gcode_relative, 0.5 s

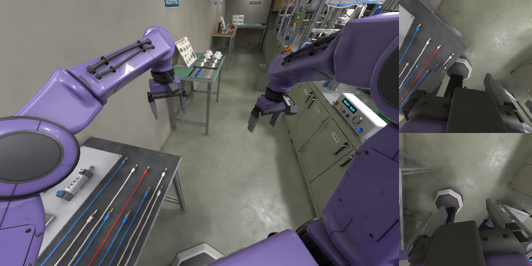R 438 -384 250, 0 0 -100, 0 -100 0, 94. L 560 -44 305, 0 0 -100, 0 -100 0, 94. Base. Head -18 44. Camera 131 -25 600, 68 -22 -70, -30 -95 0

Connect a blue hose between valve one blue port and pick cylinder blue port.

T1 G91 G1 X0.3 Y0.5 Z0.0
T2 G91 G1 X0.0 Y0.7 Z0.0
M100 (base) -0.8 0.0 5.3
